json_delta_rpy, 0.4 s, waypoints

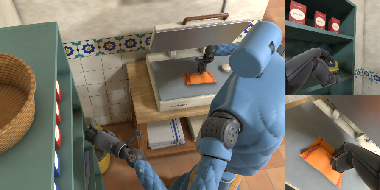R 370 -424 54, -28 27 -92, 66 -64 -39, 0, tips 23 56 116, 26 70 127, 6 67 125, -15 76 121. L 465 422 398, 77 -38 -52, -64 -54 -55, 43, tips 17 -17 123, 26 -76 125, 6 -76 125, -15 -76 121. Camera -81 843 1431, 38 -51 -77, -82 -58 -1

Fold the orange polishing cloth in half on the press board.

{"right": {"position": {"x": 10.0, "y": -9.2, "z": -2.3}, "rotation": {"roll": 0.8, "pitch": 0.8, "yaw": -3.0}, "thumb": {"thumb_x": 2.8, "thumb_y": 13.1, "thumb_z": -9.4}, "index": {"index_x": -1.0, "index_y": -10.3, "index_z": -2.0}, "ring": {"ring_x": 0.1, "ring_y": 0.1, "ring_z": 0.0}}, "left": {"position": {"x": 0.4, "y": -0.2, "z": -0.1}, "thumb": {"thumb_x": -0.1, "thumb_y": 0.7, "thumb_z": 0.0}, "index": {"index_x": -0.5, "index_y": 0.0, "index_z": 0.0}, "middle": {"middle_x": 0.0, "middle_y": -0.3, "middle_z": 0.0}, "ring": {"ring_x": -0.2, "ring_y": -0.1, "ring_z": 0.0}}}
